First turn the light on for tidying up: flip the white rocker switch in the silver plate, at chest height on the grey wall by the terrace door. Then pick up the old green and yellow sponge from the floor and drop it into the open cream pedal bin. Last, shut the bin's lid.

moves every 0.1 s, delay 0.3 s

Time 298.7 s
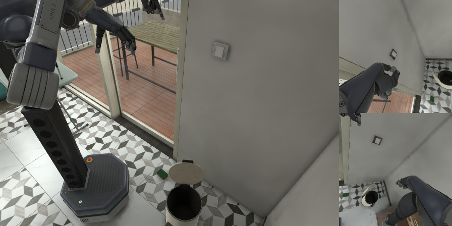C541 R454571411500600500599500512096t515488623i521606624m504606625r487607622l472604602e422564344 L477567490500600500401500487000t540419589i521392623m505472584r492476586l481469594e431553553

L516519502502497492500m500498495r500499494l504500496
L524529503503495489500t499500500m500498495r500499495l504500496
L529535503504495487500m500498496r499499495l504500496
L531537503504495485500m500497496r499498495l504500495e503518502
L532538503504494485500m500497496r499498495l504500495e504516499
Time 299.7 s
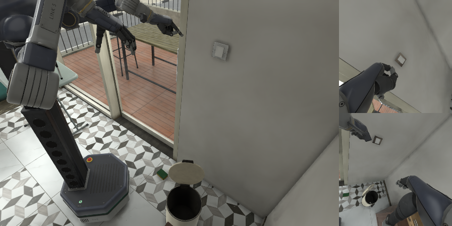C541 R454571411500600500599500512096t515488623i521606624m504606625r487607622l472604602e422564344 L504597492536592514411538475000t532419591i521391623m505465568r492471569l484472583e435568553

L533539503505495485500r500497497l502500496e510527479
L533538503505495485500r499497497l501500495e509527477
L531537503504495485500r499497497e509528472
L527532502503495486500r499497497l501500496e507524472
L520525502502496489500r500497497l501499496
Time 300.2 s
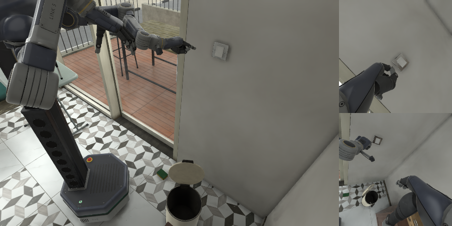C541 R455571411500600500599500512096t515488623i521606624m504606625r487607622l472604602e422564344 L524618494557578526428563472000t532419591i521391623m505460564r491467562l484473577e440581543

L510513502l501499496
Ll501499496
L499499502500500499500l500499496
Ll500499496
R499500501 Ll500499496
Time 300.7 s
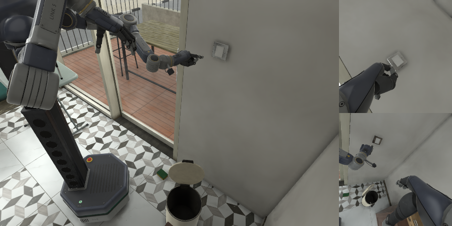C541 R455571411500600500599500512096t515488623i521606624m504606625r487607622l472604602e422564344 L534629495567567532440574471000t532419591i521391623m505460564r490462558l483472571e442590533

Ll500498496
Ll500498496
L506499501l500498496
L517498501l500498496
L527497501l500498497
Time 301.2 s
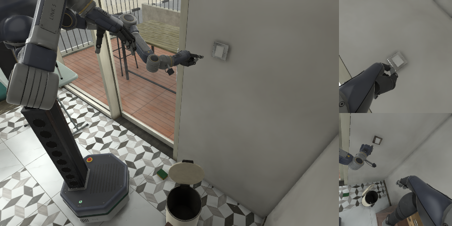C541 R455571411500600500599500512096t515488623i521606624m504606625r487607622l472604602e422564344 L534629495567567532440574471000t532419591i521391623m505460564r490462558l482470564e442590533

L532497500l500498497
L528498501500500500500l500498497
L520498504l500497497
L513497507500500500500l500497497e502497489
L510498509l500497497
